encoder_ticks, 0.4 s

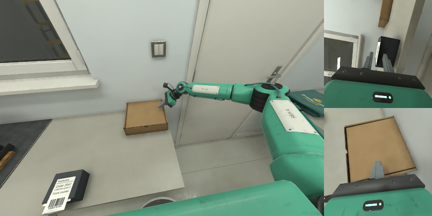R joints 87 36 -103 83 -56 41 -60, 693 -82 139, 13 68 -72, 99 -9 9, 0. L joints 21 89 -123 124 -108 -91 54, 209 401 75, 97 -25 -1, -1 -1 -100, 29. Torso joints 631. Base. Camera 136 -11 647, 72 -11 -68, -15 -99 0
3036,2460,875,2987,1408,2515,1369,0,2290,3060,654,3462,822,1016,2659,29,631,0,0,2048

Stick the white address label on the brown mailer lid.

3036,2460,875,2987,1408,2514,1369,3,2308,3063,678,3472,845,1052,2663,20,631,0,0,2048
